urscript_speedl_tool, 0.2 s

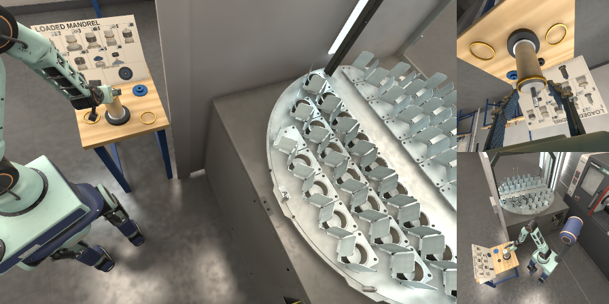R -394 847 697, -12 71 70, -99 -1 -16, 73. Base. Camera 1032, 12 88 47, 99 -14 0

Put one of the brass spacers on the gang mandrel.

speedl(in_tool([0.083, 0.001, 0.081, 0.00, 0.00, 0.00]), a=5)
rq_move(134)
set_base([0.000, 0.000, 0.00])
